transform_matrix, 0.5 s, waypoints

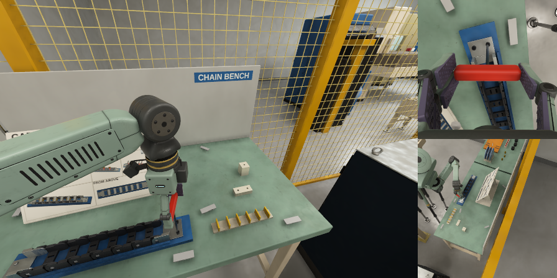R 504 -26 149, 0 0 -100, -94 34 0, 79. Base. Head -20 31. Camera 241 -31 502, 80 -29 -52, -34 -94 0
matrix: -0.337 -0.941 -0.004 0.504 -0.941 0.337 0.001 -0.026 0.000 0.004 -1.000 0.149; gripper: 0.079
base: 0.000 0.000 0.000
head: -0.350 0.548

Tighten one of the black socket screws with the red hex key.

matrix: -0.527 -0.850 0.000 0.504 -0.850 0.527 0.001 -0.026 -0.001 0.001 -1.000 0.141; gripper: 0.070
